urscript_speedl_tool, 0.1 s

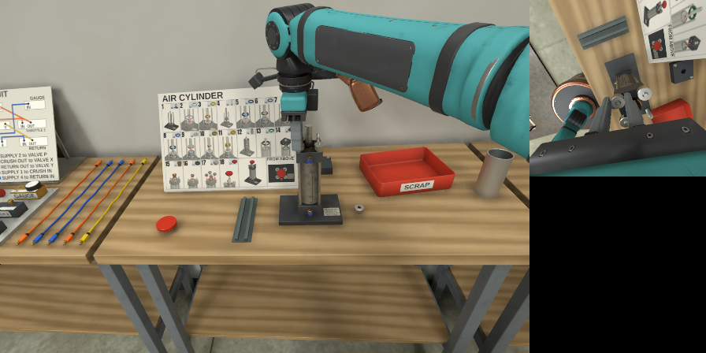R 44 314 599, 0 100 1, 17 -1 98, 24. Base. Camera 539, -5 56 83, 100 9 0

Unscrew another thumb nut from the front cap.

speedl(in_tool([0.000, -0.009, 0.000, -0.02, 0.01, -2.10]), a=5)
rq_move(213)
set_base([0.000, 0.000, 0.00])
